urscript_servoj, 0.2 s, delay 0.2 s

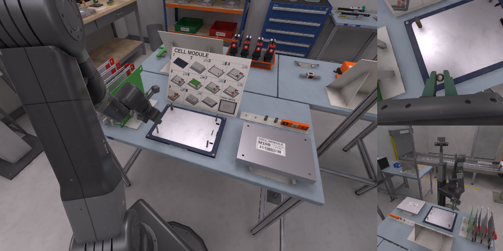R joints 41 33 111 -48 24 -93, 345 -391 97, 3 -43 -90, -100 -8 1, 14. Torso joints 485. Base. Head -50 48. Camera -118 -62 667, 43 -51 -74, -77 -64 0
servoj([0.7079, 0.5840, 1.9410, -0.8398, 0.4240, -1.6220])
rq_move(223)
set_torso([0.485])
set_base([0.000, 0.000, 0.0000])
set_head([-0.8713, 0.8322])

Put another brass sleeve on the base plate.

servoj([0.6895, 0.6103, 1.9431, -0.8759, 0.4052, -1.5675])
rq_move(255)
set_base([0.000, 0.000, -0.0001])
set_head([-0.8700, 0.8322])
